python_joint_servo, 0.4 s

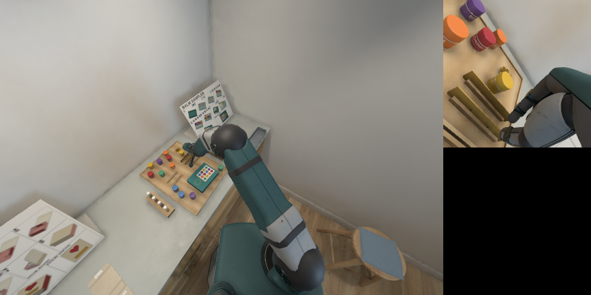R joints -43 55 91 -13 -24, 550 465 55, 32 -3 -95, 46 88 13, 2, tips 15 34 124, 16 58 125, 6 43 75. Torso joints 689. Base. Head 9 51. Camera 15 185 815, 62 10 -78, 16 -99 0
arm.servo_j([-0.759, 0.964, 1.584, -0.231, -0.412])
arm.gripper.move(0.002)
arm.move_thumb(0.015, 0.034, 0.124)
arm.move_index(0.016, 0.058, 0.125)
arm.move_middle(0.006, 0.043, 0.075)
torso.move(0.689)
base.move(0.000, 0.000, 0.000)
head.move(0.159, 0.890)

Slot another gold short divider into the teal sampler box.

arm.servo_j([-0.758, 1.004, 1.563, -0.250, -0.411])
arm.move_index(0.016, 0.059, 0.125)
